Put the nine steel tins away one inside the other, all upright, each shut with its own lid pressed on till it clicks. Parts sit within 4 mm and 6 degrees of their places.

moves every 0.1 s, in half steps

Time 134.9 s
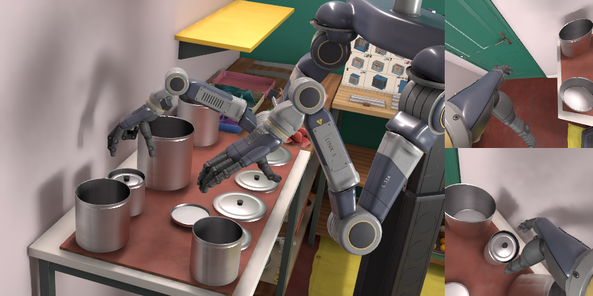C525 R453680620501600490401500489091t516494625i524599626m506602625r490540566l479539560e548664636 L521647518500600500596500528096t515536606i521370607m504370608r487369605l469375583e584661507

R531446522482494502500t499509500i500496500m500489500r500500501 L479520582499508502500
R535452525480492501500t500500499i500497500m500495500r500500501 L479522582500508500500
R539456529480492501500t500506499i500491500m500491500l501500500 L478526579502508501500
R542460530480492501500t500503500i500496500m500495500l501500500 L480528580502506501500
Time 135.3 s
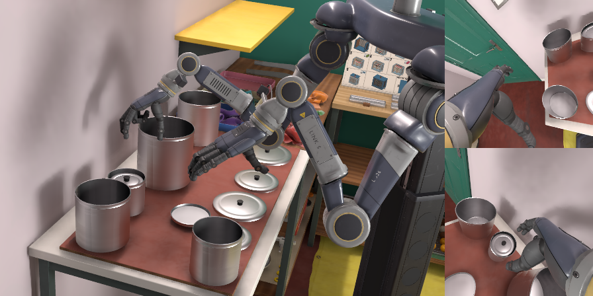C525 R460669625500597476401496484077t515500625i524592626m506592625r490540567l478539560e550664638 L516651536500600500597500522096t515536606i521370607m504370608r487369605l469375583e581661513

R546464531480492501500t500510500i500492500m500489500 L482528581500508500500
R547468534480492501500t500504500i500496500m500495500 L480528578499508502500
R546470538480492501500t500510500i500490500m500490500 L481530576502508501500t500499501i500501501m500501501r500502502l501501502e481492519
R548474538480492501500t500509500i500491500m500495500 L480532578502508501500t500496503i500502502m500502501
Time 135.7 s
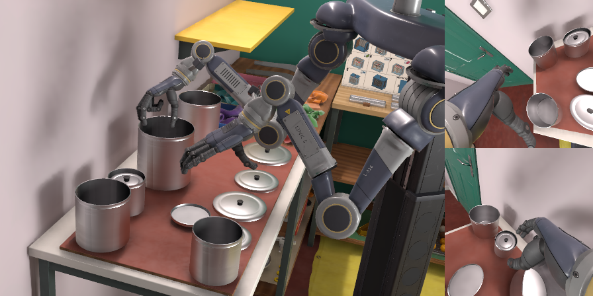C525 R469662632500593462403491479059t515509625i524584626m506583625r490540567l479539560e552665640 L511658554501600500599500517096t515536606i521370607m504370609r487369605l469375584e578660518

R550480537482494502500t500510500i500489500m500490500 L480534578501508503500t500499500i500500501m500501500
R552484538482494502500t500509500i500495500m500495500 L482536579499510502500t500497502i500502501m500501500
R550486537483494500500t500510500i500494500m500490500 L485536577500510500500t500501499i500501500
R544488533487494502500t500505500i500494500m501495500 L483538577502510501500t500498502i500503501m500501501
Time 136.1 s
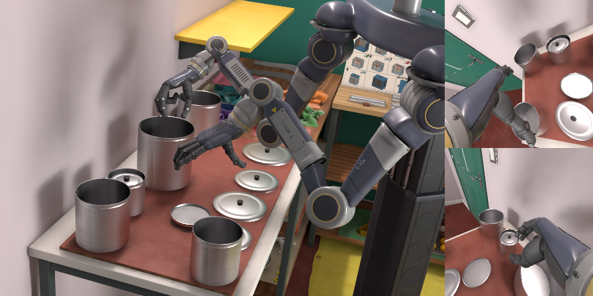C525 R480657640500587450404487477037t515521625i524574626m506573625r490540567l479539560e555666642 L506665571501600499599499510096t515534608i521372608m504371609r487371606l470377586e574659524

R537494526489494500500t500504500i500494500m501495500 L484540575502510501500t500496503i500503502m500502501
R529498519492496499500t500504499i500497499m500498499r500500499 L485544571502510501500t500495504
R519500513494498500500t501510498i499495499m500495499r500500497l500500498 L486548569501508503500t500500501i500499500m500500501r500503502l500501501
R511500506t500501500i500498500m500499500r500500499l500500499 L486552569501508503500t500499501i500499500m500500501
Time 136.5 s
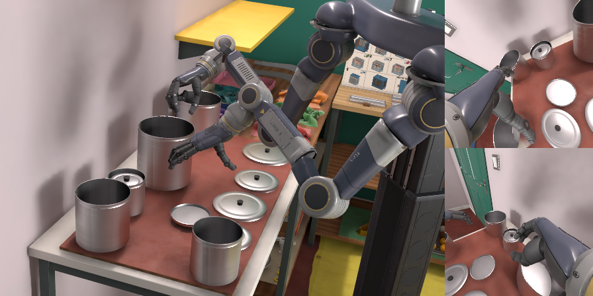C525 R486656645501583445404485475027t515526624i524568625m506568625r490540566l479539560e556666644 L503673586501600500600499504096t515530611i521375610m504373610r487371607l470377586e571657530

Rt500503500i500497500m500498500 L487558565502508501500t500503499
Rt499496501i500501501m500501501r500500501l500500501 L487562559502508501500t500499500
Ri500501500r500500501 L488566551501506503500t500502499i500501501m500501501r500501501l501501501e489488524
Rm500501500 L491574542501504503500t500497503i500504504m500505504r500503503
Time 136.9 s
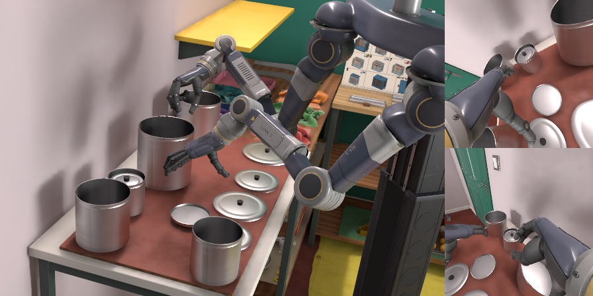C525 R486656645501583444405484475023t515528624i524567626m506567625r490540565l479539559e556666644 L499686600500600500600500498096t515531611i521374610m504373611r487374608l471380589e570655537

Rt500499500 L493576531i500501500m500501500
L494572521t500491505i500505502m500503501
L496560511t500499500i500501500m500499500
L499544504t500496502i500504503m500502502
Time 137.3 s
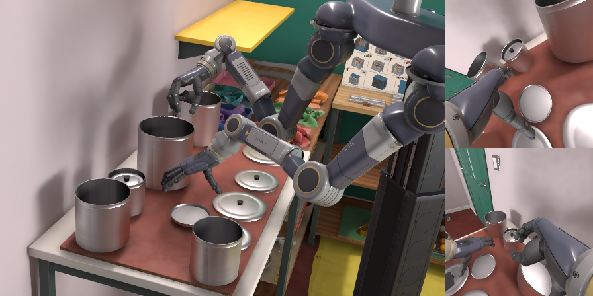C525 R486656645501583444405484475026t515526624i524567625m506567625r490540566l479539559e556666644 L497703607500600500600500497096t515525615i521378612m504376613r487377611l471382591e570654541

L502530501t500491505i500507504m500504502
L503514499500500500500t500486507i500509505m500506502
Lt500506497i500496498m500499500
L503500499i500494497m500498500
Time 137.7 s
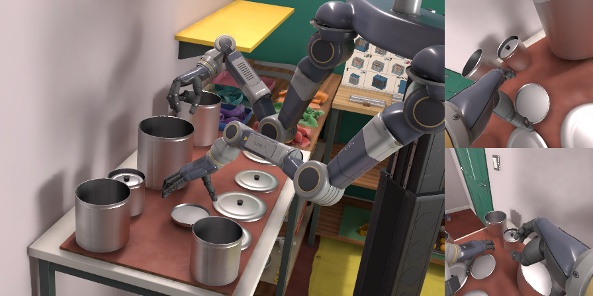C525 R486656645501583444405484475026t515526624i524567625m506567625r490540566l479539559e556666644 L497707607500600500600500497096t515517619i521384616m504380615r487377611l471382591e570654541

Lt500511494i500494497m500498500
hold
L504506499t500501499
L504512499t500504497i500497498m500497498r500497498l499497497
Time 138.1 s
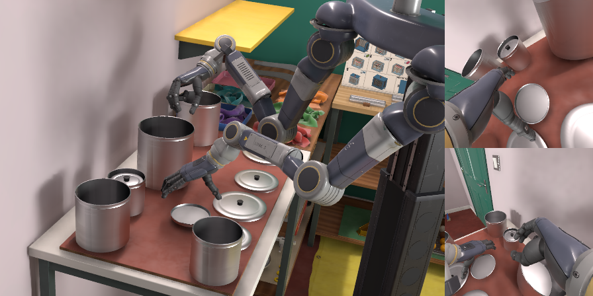C525 R486656645501583444405484475026t515526624i524567625m506567625r490540566l479539559e556666644 L497707608500600500600500497096t515528614i521378613m504378615r487377611l472382591e570655542

L506518502
L505522504r500498498
L504530501
L503534499
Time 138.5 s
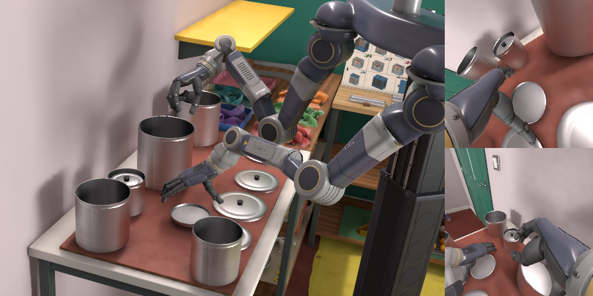C525 R486656645501583444405484475026t515526624i524567625m506567625r490540566l479539559e556666644 L497712608500600500600500497096t515532611i521375611m504375613r487374609l471379588e571655543

L504536499
L504534499
L503528497
L503522497
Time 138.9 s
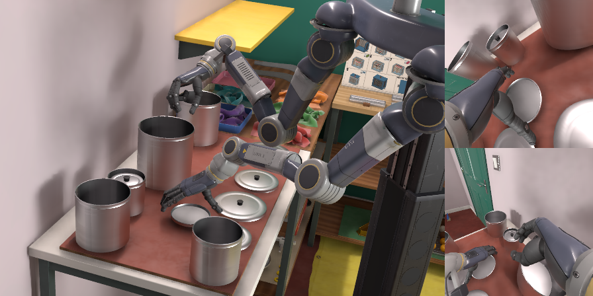C525 R486656645501583444405484475026t515526624i524567625m506567625r490540566l479539559e556666644 L497720608500600500600500497096t515532611i521375611m504375613r487374609l471379588e571655544

L503516499
L503510499
hold
hold
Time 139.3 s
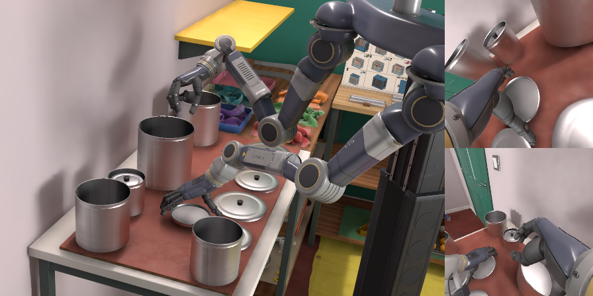C525 R486656645501583444405484475026t515526624i524567625m506567625r490540566l479539559e556666644 L497722608500600500600500497096t515532611i521375611m504375613r487374609l471379588e572655545

Lt500498502i500502502m500503502r500503502l501503503
Lt500495504i500505504m500505504r500505504l501505505
Lm500505504r500505504
Lt500496502i500505504m500505504r500505504l500504504
Lt500498501i500505504m500505504r500505504l500504504
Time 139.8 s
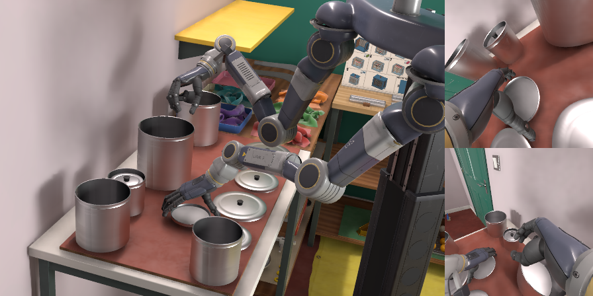C525 R486656645501583444405484475026t515526624i524567625m506567625r490540566l479539559e556666644 L497722608500600500600500497096t515527614i521380616m504380617r487380613l471384593e572655545

Lt500498501i500505504m500505504r500505504l500504504
Lt500498501i500507504m500505503r500506504l501505504
Lt500497502i500507504m500506503r500506504l500505504
Lt500496502i500507504m500506503r500507503l500508505
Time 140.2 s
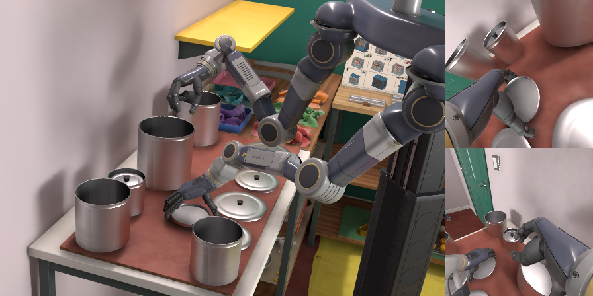C525 R486656645501583444405484475026t515526624i524567625m506567625r490540566l479539559e556666644 L497722608500600500600500497096t515524616i521388621m504387621r488387619l472390599e572655545

Lt500496503i500506503m500505503r500507503l500508505
Lt500496503i500507503m500505503r500506502
Lt500496503i500501501m500505502r500504501l500501501
Lt500498501m500505501r500506500
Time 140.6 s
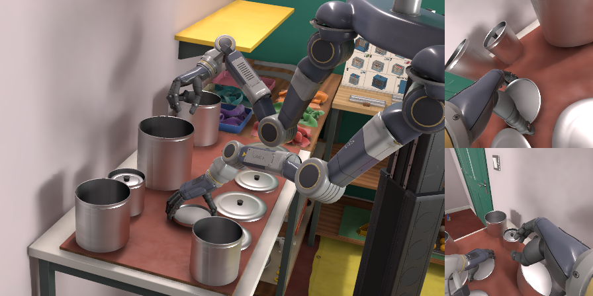C525 R486656645501583444405484475026t515526624i524567625m506567625r490540566l479539559e556666644 L497722608500600500600500497096t515521619i521392623m504393625r488394621l472398603e572655545

Lm500505500r500505500l500501500
Lt500492502i500504501m500501500r500503500l500502501
Lt499486504i500507502m500502500
Lt499481505i500509503m500503501r500502501
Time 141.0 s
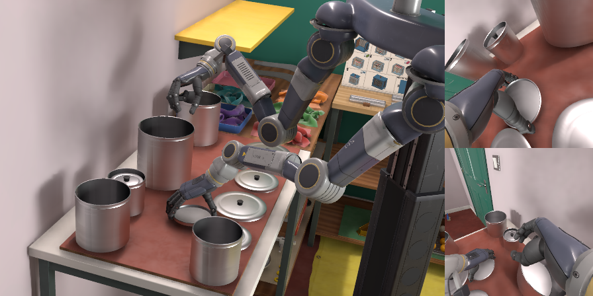C525 R486656645501583444405484475026t515526624i524567625m506567625r490540566l479539559e556666644 L497722608500600500600500497096t516519620i521393624m504394625r488397621l472399604e572655545

Lt498483505m500505501r500503501
L501500496
L501496498t499485504i499510503
L503488499
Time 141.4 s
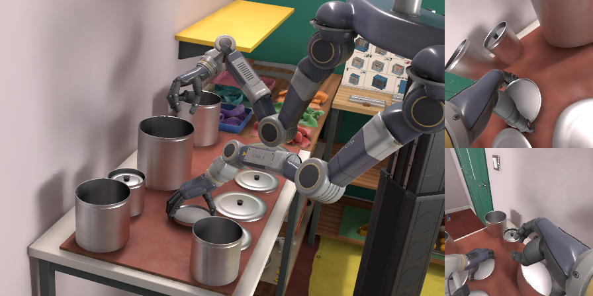C525 R486656645501583444405484475026t515526624i524567625m506567625r490540566l479539559e556666644 L497721608500600500600500497096t515518621i521393624m504394625r487397621l472399604e571655545

L504480499
L504474499
L503470499
L503472499t498485503m501506501
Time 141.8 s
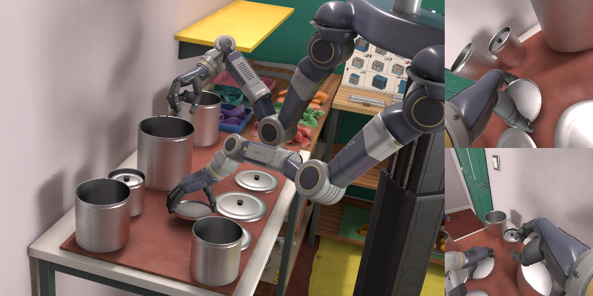C525 R486656645501583444405484475026t515526624i524567625m506567625r490540566l479539559e556666644 L497716608500600500600500497096t516518621i521393624m504394625r487397621l472399604e571655544

L503476497
L503482497
L503488499t497487503i499509503r501504501
L503494499
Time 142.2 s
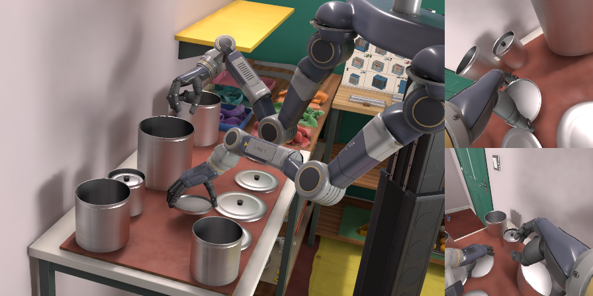C525 R486656645501583444405484475026t515526624i524567625m506567625r490540566l479539559e556666644 L497712608500600500600500497096t516517621i521392623m504393625r487396621l472399604e571655543

hold
hold
Li499510503r501504501
hold
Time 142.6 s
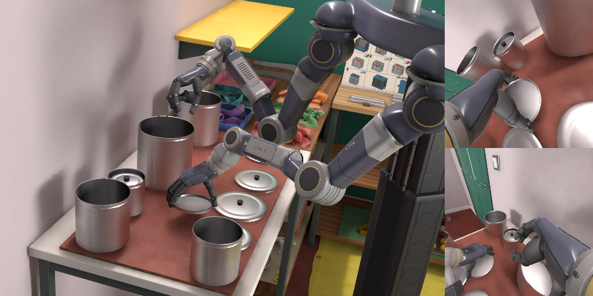C525 R486656645501583444405484475026t515526624i524567625m506567625r490540566l479539559e556666644 L497712608500600500600500497096t515517621i521392623m504393625r487396621l472399604e571655543

L503500497
L505500498
L505500498
hold
hold
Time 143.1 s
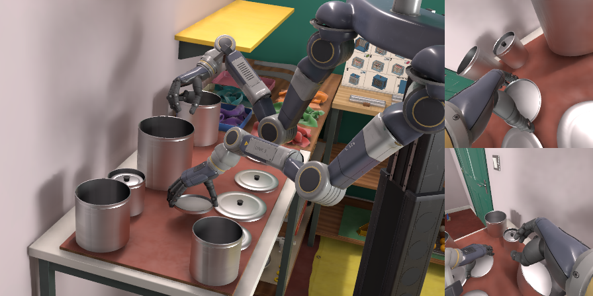C525 R486656645501583444405484475026t515526624i524567625m506567625r490540566l479539559e556666644 L498712608500600500600500497096t515517621i521393623m504393625r488396621l472399604e571655542

L503492497504498499500
L501482496508498496500
L501472498513496494500e489494490
L501464498515494493500
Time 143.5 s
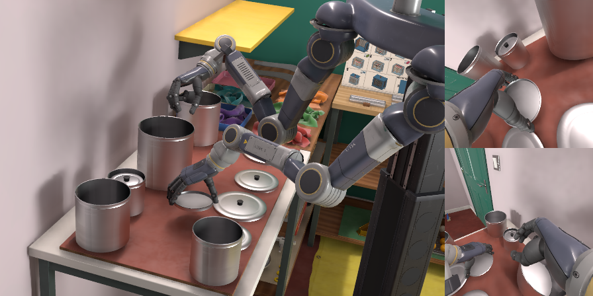C525 R486656645501583444405484475026t515526624i524567625m506567625r490540566l479539559e556666644 L498708608502600506600498498096t515517621i521393623m504393625r488396621l472399604e571655541

L499458496520494490500
L499456496523494489500t498488503i498510503
L502460494526492488500
L503464497528492487500
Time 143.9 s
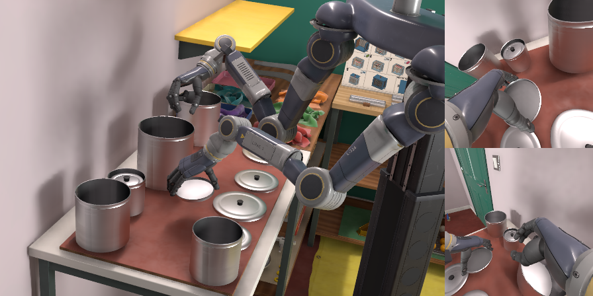C525 R486656645501583444405484475026t515526624i524567625m506567625r490540566l479539559e556666644 L497699608510597523599490503096t515518621i521393623m504393625r487396622l472399604e571656537

L501468496528492487500
L501470496528490487500
L503472497528490487500
L503474499528492487500
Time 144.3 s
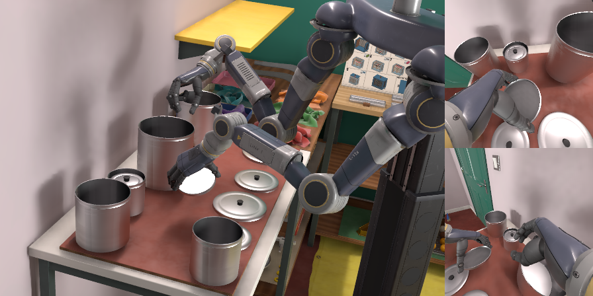C525 R486656645501583444405484475026t515526624i524567625m506567625r490540566l479539559e556666644 L498692609517588544597478506096t515518621i521393624m504394625r488397622l472399604e573657535

L503478497528492487500
L503480499530490487500
L503480499530490487500
L503482499528492487500
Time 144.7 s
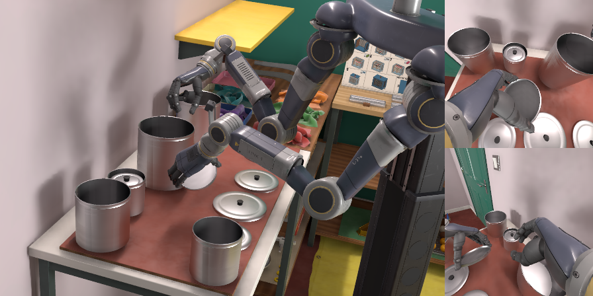C525 R486656645501583444405484475026t515526624i524567625m506567625r490540566l479539559e556666644 L498686610521575563594467507096t515518621i521393624m504394625r488397622l472399604e575659533

L504484499528492487500
L504484499528492487500
L504482499528490487500
L504484499528490487500
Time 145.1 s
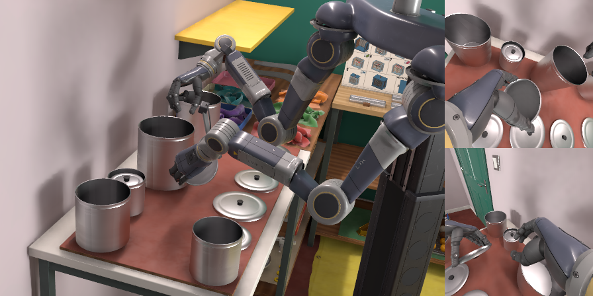C525 R486656645501583444405484475026t515526624i524567625m506567625r490540566l479539559e556666644 L498682610524557579590457505096t515518621i521393624m504394625r487397622l472399604e577661532

L505484498530492487500
L505484498530492487500
L504486499528490487500
L504486501528490487500
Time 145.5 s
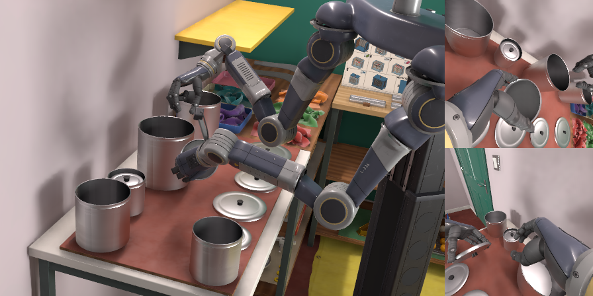C525 R486656645501583444405484475026t515526624i524567625m506567625r490540566l479539559e556666644 L498677611522536591585447500096t515518621i521393624m504394625r487397622l472399604e581663532

L506486502528492487500
L506486502528492487500
R505498498498498499500 L506486502528492487500
R508496496496498501500 L508488503528492487500
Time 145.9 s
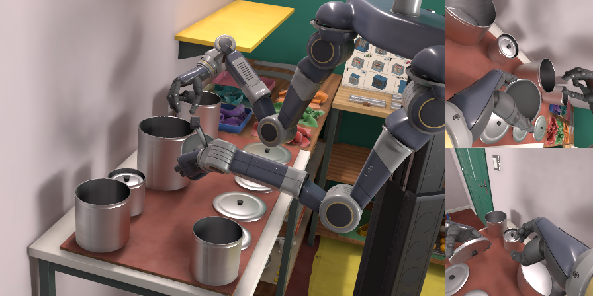C525 R486656645502583444405485474026t515526624i524567625m506567625r490540566l479539559e556666644 L499673612519514597579439493096t515518621i521393624m504394625r487397622l472399604e584664532

R510494497495498502500 L508488503530490487500
R514494497493498502500 L509490503530490487500
R517492493491496501500 L509490503528492487500
R519492490489496500500 L507488505528492487500
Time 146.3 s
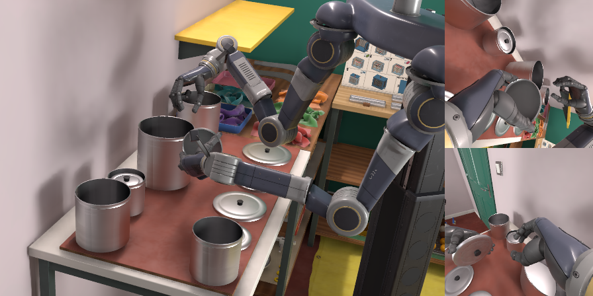C525 R489654644502580440405482473026t515526624i524567625m506567625r490540566l479539559e557666644 L500670613513491599573434484096t515518621i521393624m504394625r487397622l472399604e588666533

R522492487485494501500 L507490505528490487500
R523494483484494503500 L507490505528490487500t499488503i498510503r501504501
R524496481484494503500 L507490505530492487500
R525498479485494501500 L507490505530492487500
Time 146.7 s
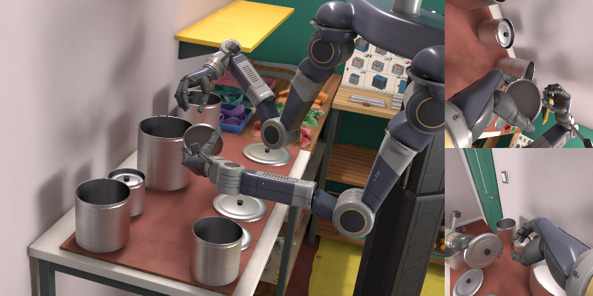C525 R493652641504572431407478471026t515526624i524567625m506567625r490540566l479539559e559667642 L500666614504469595568431474096t515518621i521393624m504394625r488397622l472399604e592668534

R525500477485494501500 L509494505526492488500
R526500475484494503500 L509494505523492489500
R525502473482494502500 L507494505520492490500
R523504470484492503500 L506494502518494492500
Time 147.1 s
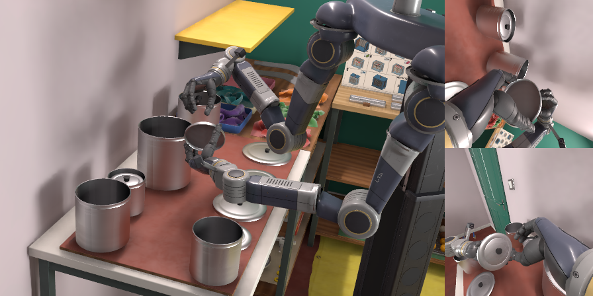C525 R498652635506563423408473470026t515526624i524567625m506567625r490540566l479539559e564669638 L500664615495452588564431466096t515518621i521393624m504394625r488397622l472399604e596669535

R518510466487494502500 L506496502515496493500
R514516467489496500500 L504498501510498495500
R512518472491496501500 L504500499
R510516478493498502500
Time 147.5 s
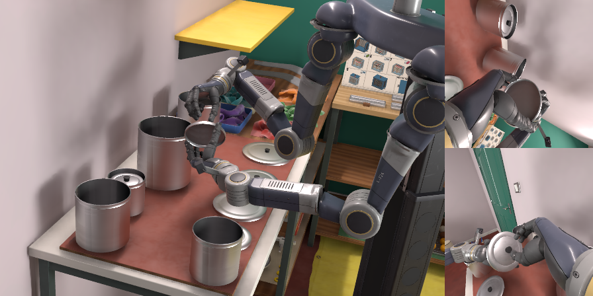C525 R501654629508557418410470469026t515526624i524567625m506567625r490540566l479539559e569671634 L501663616491446584562431462096t515518621i521393624m504394625r488397622l472399604e597669536

R508514484496498501500
R506510489
R503504492
R503502497
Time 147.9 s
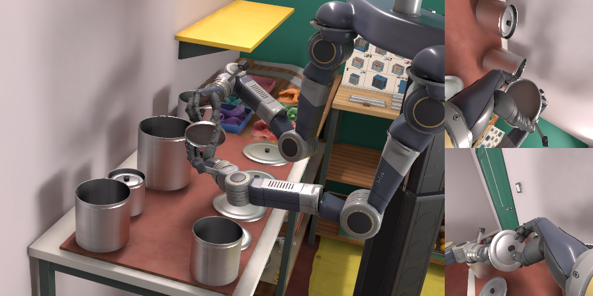C525 R501656626509555417410469469026t515526624i524567625m506567625r490540566l479539559e571671632 L501663616491446584562431462096t515518621i521393624m504394625r488397622l472399604e597669536

hold
hold
R503502497497502501500
R505504498495504502500
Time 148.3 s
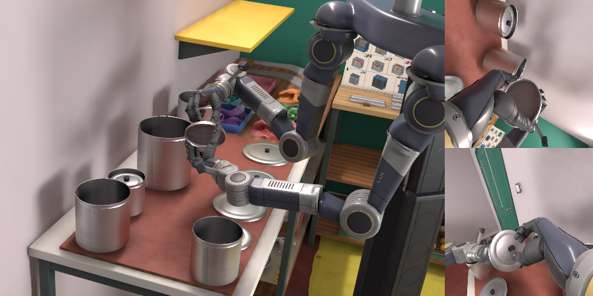C525 R501657626509554417410468470026t515526624i524567625m506567625r490540566l479539559e572671632 L501663616491446584562431462096t515518621i521393624m504394625r488397622l472399604e597669536

R508506496495504502500
R508508496495504502500
R506510494492504504500
R507512492495504502500
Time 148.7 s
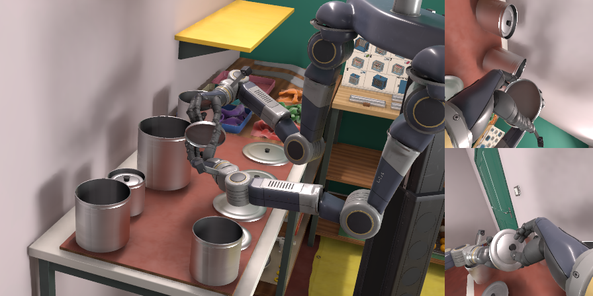C525 R502658625505550414410465475026t515526624i524567625m506567625r490540566l479539559e575672630 L501663616491446584562431462096t515518621i521393624m504394625r488397622l472399604e597669536

R506512489497504501500
R504510489
R505508487
R504504489
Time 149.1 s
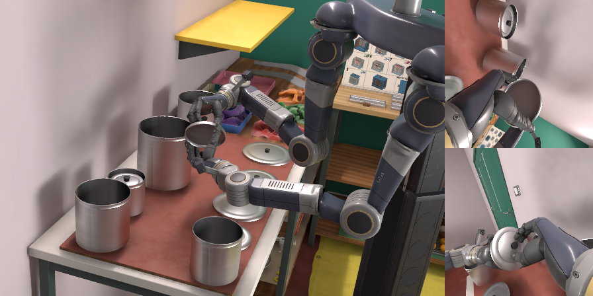C525 R502660623503550413410464476026t515526624i524567625m506567625r490540566l479539559e579672628 L501663616491446584562431462096t515518621i521393624m504394625r488397622l472399604e597669536

R503504491
R503504492
R502502494
R503500497
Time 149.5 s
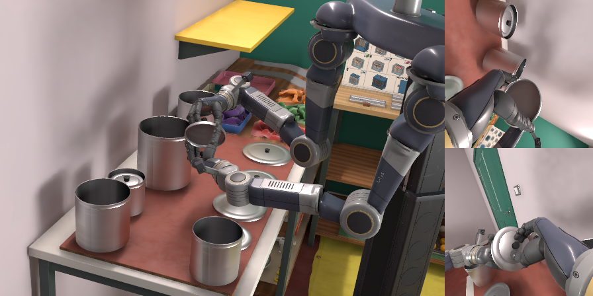C525 R502661622503550413410464476026t515526624i524567625m506567625r490540566l479539559e579672628 L501663616491446584562431462096t515518621i521393624m504394625r488397622l472399604e597669536

hold
Rt500505500i500496500m500496500
Ri500495500m500495500
Rt500505500i500495500
Rt500505500i500495500m500495500
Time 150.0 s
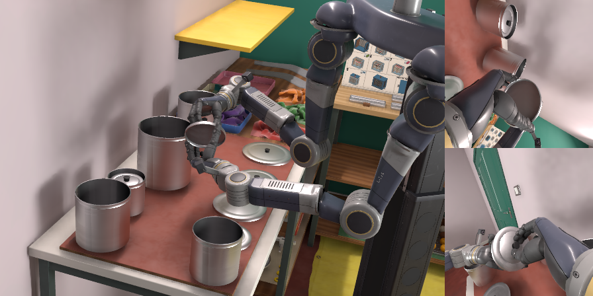C525 R502661622503550413410464476017t515531624i524563625m506563625r490540566l479539559e580672628 L501663616491446584562431462096t515518621i521393624m504394625r488397622l472399604e597669536

Rt500504500i500495500m500495500
Rt500499500i500495500m500495500
Rt500503499i500499499m500499499
Rt501509497i499498498m500498498r500500498l500500499
